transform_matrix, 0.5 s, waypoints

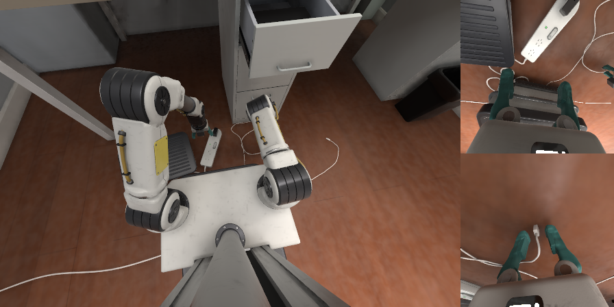R 376 -320 31, 0 1 -100, -72 -69 0, 26. L 398 57 287, 0 0 -100, 0 -100 0, 72. Camera -1 -11 957, 38 -7 -92, -18 -98 0
right matrix: 0.694 -0.720 -0.005 0.376 -0.720 -0.694 0.008 -0.320 -0.009 -0.002 -1.000 0.031; gripper: 0.026
left matrix: 1.000 0.000 -0.002 0.398 0.000 -1.000 0.001 0.057 -0.002 -0.001 -1.000 0.287; gripper: 0.072

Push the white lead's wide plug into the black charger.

right matrix: 0.694 -0.720 -0.004 0.375 -0.720 -0.694 0.008 -0.318 -0.008 -0.002 -1.000 0.017
left matrix: 1.000 0.000 -0.001 0.398 0.000 -1.000 0.001 0.057 -0.001 -0.001 -1.000 0.287
